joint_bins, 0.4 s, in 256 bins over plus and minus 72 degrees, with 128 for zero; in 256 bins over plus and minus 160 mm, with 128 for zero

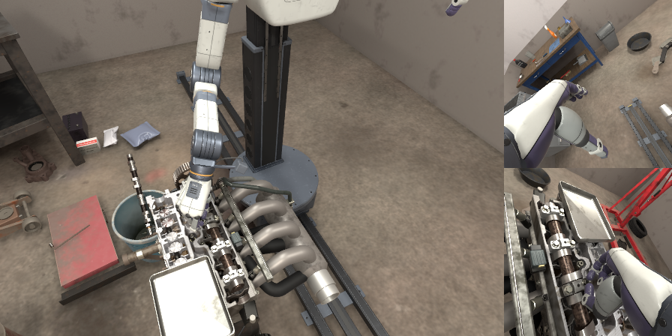R joints -7 13 21 98 -4 -64 32, 430 -479 736, -1 0 -100, 68 -73 -1, 0, tips 14 37 105, 19 57 107, 6 45 63, -10 43 57, -21 41 52. L joints 88 3 -49 77 40 -110 50, 624 -13 1259, 0 0 -100, -100 0 0, 96, tips 15 12 123, 21 -106 124, 4 -106 125, -13 -107 122, -28 -104 102. Torso joints 751. Base. Camera 921 -562 1474, -61 29 -74, 44 90 -1

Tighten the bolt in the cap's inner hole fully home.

118 148 122 126 167 143 97 8 125 122 130 127 134 130 128 127 129 128 128 128 128 128 128 128 128 128 128 128 128 128 255 128 128 128 128 128 128 128 128 128 128 128 128 128 128 128 128 128 128 128
